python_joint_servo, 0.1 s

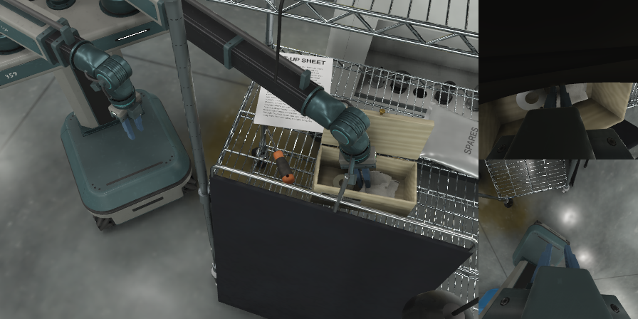R joints -29 19 21 0 -90 0, 432 48 814, -1 0 -100, 50 -87 -1, 24. L joints 20 206 208 -11 -73 124, 863 519 828, 21 27 -94, 57 74 34, 6. Torso joints 563. Camera 1213 4 1812, -48 22 -85, 44 90 -1
right.servo_j([-0.514, 0.019, 0.021, 0.008, -1.576, -0.006])
right.gripper.move(0.024)
left.servo_j([0.356, 0.206, 0.208, -0.191, -1.277, 2.157])
left.gripper.move(0.006)
torso.move(0.563)

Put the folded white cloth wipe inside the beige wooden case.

left.servo_j([0.356, 0.206, 0.208, -0.191, -1.278, 2.157])
left.gripper.move(0.020)
